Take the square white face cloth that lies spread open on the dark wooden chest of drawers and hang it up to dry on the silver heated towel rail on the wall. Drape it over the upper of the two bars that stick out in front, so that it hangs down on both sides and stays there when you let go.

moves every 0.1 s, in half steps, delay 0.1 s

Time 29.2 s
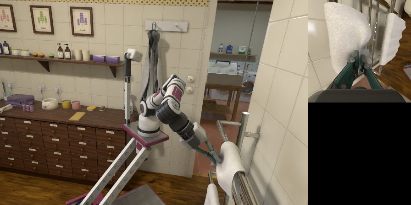C519 R559600395574566489434575511004e528556489

hold
R498498501500500500528
hold
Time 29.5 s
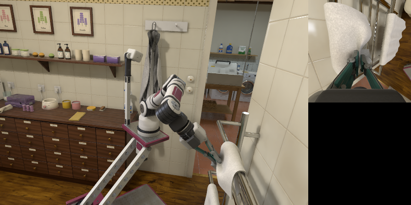C519 R559600395574566489435575511005e528557489

hold
hold
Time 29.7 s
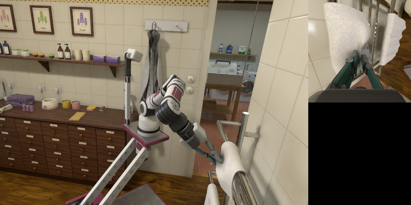C519 R559600395574566489435575511029e528557489

R498496501498500501504
R485490504
